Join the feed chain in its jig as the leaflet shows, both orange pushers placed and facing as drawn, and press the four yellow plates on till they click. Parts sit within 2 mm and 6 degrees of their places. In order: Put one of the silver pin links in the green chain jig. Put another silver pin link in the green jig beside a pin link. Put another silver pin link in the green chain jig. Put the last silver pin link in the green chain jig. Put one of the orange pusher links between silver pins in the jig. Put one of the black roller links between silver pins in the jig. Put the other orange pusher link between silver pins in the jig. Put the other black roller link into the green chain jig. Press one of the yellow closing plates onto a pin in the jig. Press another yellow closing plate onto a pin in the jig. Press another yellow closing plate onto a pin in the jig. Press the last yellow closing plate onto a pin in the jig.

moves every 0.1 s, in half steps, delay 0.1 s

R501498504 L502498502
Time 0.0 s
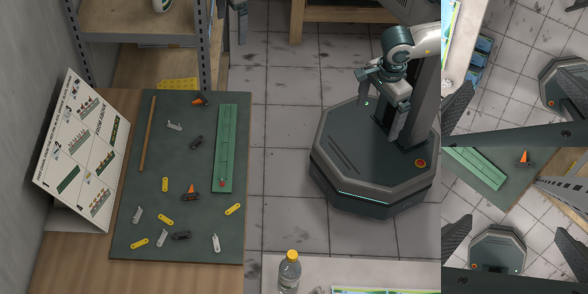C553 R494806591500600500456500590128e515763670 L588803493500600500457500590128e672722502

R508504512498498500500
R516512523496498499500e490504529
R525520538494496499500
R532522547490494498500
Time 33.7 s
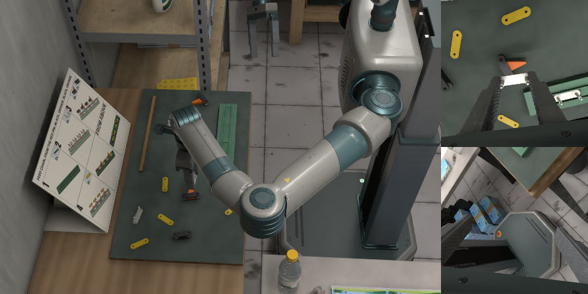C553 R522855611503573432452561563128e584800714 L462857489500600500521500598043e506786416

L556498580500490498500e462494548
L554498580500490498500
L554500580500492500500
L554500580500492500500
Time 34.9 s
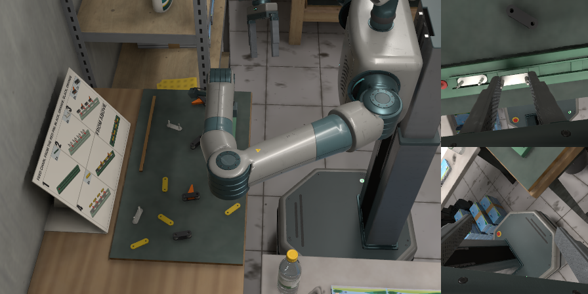C553 R522854612503573432452561563128e584799714 L485863527501600500509500600043e489788442

L502514498
hold
hold
hold
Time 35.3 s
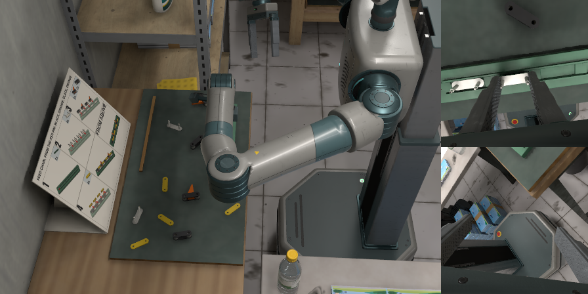C553 R522855611503573432452561563128e584799714 L485867527501600500509499600043e489791443

L501498496
hold
L502500492
L504504491
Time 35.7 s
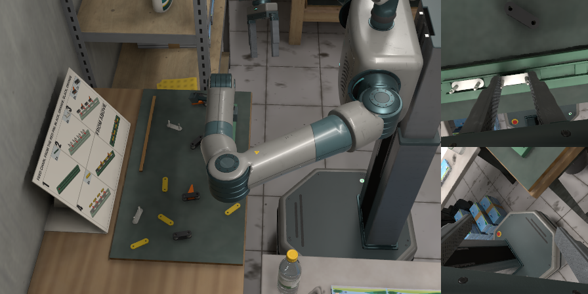C553 R522855611503573432452561563128e584799714 L485867527501600500509500600043e489791442

L504506489
L504508491
L503504493
hold
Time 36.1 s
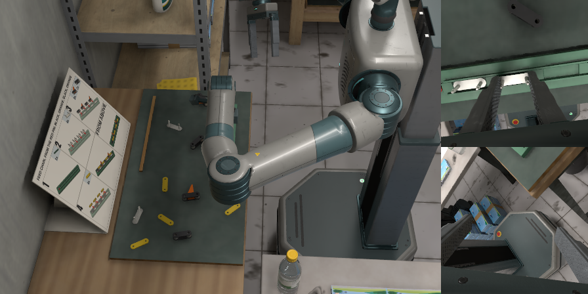C553 R522855611503573432452561563128e584799714 L485868526501600500509499600043e489791441

hold
hold
L502500502
L501500506
hold
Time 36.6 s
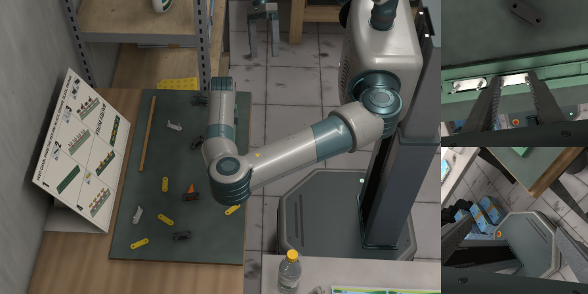C553 R522855611503573432452561563128e584799714 L485869526501600500509500600043e489792441

hold
L502500500
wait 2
L502502498
hold
